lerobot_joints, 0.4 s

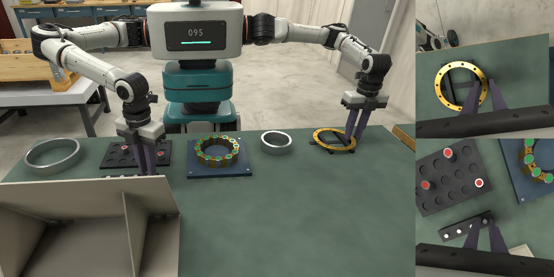R joints 98 33 -108 96 -85 76 -91, 477 -147 905, 0 0 -100, 47 88 0, 22. L joints 119 107 -123 107 81 -88 4, 290 548 886, 0 0 -100, -3 100 0, 25. Torso joints 380. Base. Camera 1078 23 1405, -84 1 -55, 2 100 -2
{"right_j1.pos": 97.7, "right_j2.pos": 33.0, "right_j3.pos": -107.6, "right_j4.pos": 95.8, "right_j5.pos": -84.7, "right_j6.pos": 75.9, "right_j7.pos": -90.7, "right_grip.pos": 17, "left_j1.pos": 118.9, "left_j2.pos": 106.8, "left_j3.pos": -122.7, "left_j4.pos": 106.8, "left_j5.pos": 81.2, "left_j6.pos": -87.9, "left_j7.pos": 4.4, "left_grip.pos": 19, "t1.pos": 379.8, "forward.pos": 0.0, "left.pos": 0.0, "turn_left.pos": 0.0}

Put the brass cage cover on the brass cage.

{"right_j1.pos": 97.7, "right_j2.pos": 33.0, "right_j3.pos": -107.6, "right_j4.pos": 95.7, "right_j5.pos": -84.7, "right_j6.pos": 75.9, "right_j7.pos": -90.7, "right_grip.pos": 17, "left_j1.pos": 118.8, "left_j2.pos": 106.8, "left_j3.pos": -122.8, "left_j4.pos": 106.9, "left_j5.pos": 81.1, "left_j6.pos": -87.7, "left_j7.pos": 4.6, "left_grip.pos": 15, "t1.pos": 379.7, "forward.pos": 0.0, "left.pos": 0.0, "turn_left.pos": 0.0}
